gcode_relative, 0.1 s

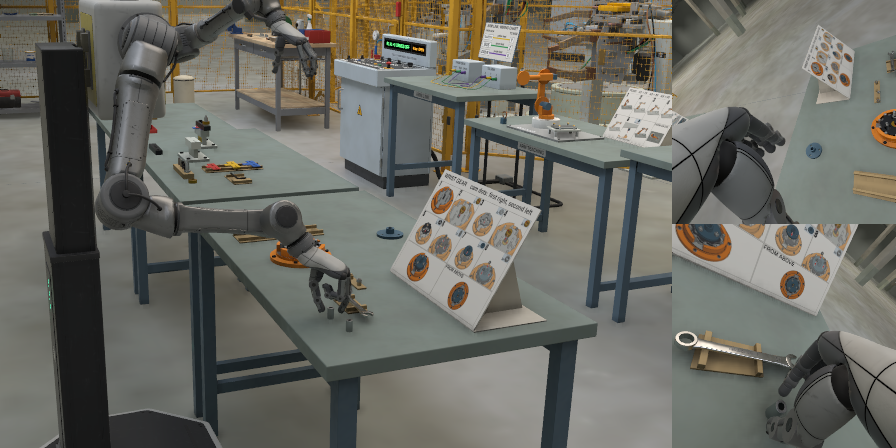R 384 -562 29, 1 -1 -100, 86 -51 2, 15, tips 15 29 134, 17 73 136, 7 47 80, -11 43 71. L 568 210 467, 0 0 -100, -64 77 0, 104, tips 9 10 133, 25 -112 135, 6 -113 135, -11 -113 131. Base. Camera -314 -2210 743, 38 88 -28, 92 -39 2

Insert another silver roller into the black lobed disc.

T1 G91 G1 X0.0 Y0.0 Z0.0 A0.0 B0.0 C0.0 S6.1
T1 M100 (thumb) 0.5 2.0 0.0
T1 M100 (index) 0.4 -1.7 0.0
